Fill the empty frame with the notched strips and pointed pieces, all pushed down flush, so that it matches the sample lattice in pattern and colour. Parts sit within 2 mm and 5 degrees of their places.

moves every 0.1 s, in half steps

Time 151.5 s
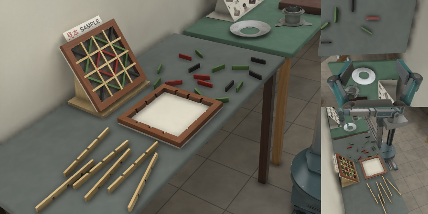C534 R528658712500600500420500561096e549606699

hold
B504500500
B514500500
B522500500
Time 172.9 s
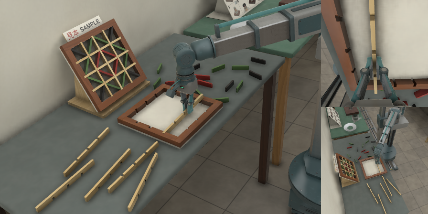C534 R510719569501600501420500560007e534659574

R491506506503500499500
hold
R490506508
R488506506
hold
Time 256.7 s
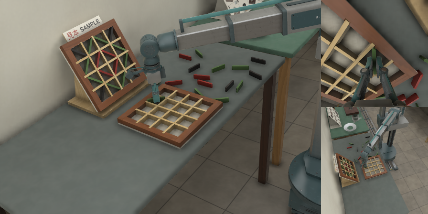C534 R480719592501600500486500599007e504659594

R500522500
hold
hold
R500512500500500500515
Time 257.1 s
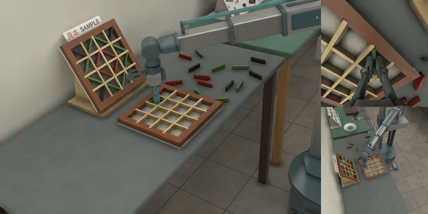C534 R480721592500600500486500599007e504661594

R500512500500500500509
hold
hold
R500494500
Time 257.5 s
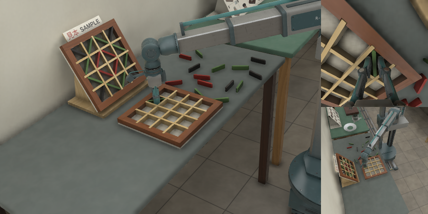C534 R480722592500600500486500599016e504662594

R500476500
R503454502500502500508
R520438516500504500500
R540434537500510500500
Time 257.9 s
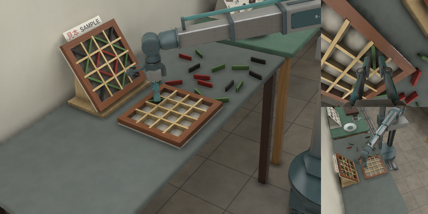C534 R481715594500600500487500599024e505657594

R568450564500516500500
R589468586500524500500
R603482597500528500500
R608490604500534500500
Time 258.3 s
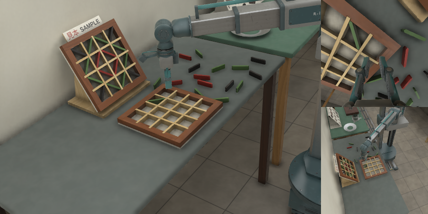C534 R495710607500600500500500600024e518651605

R607496602500536500500
R606502604500536500500
R604508603500536500500
R602512602501534498500
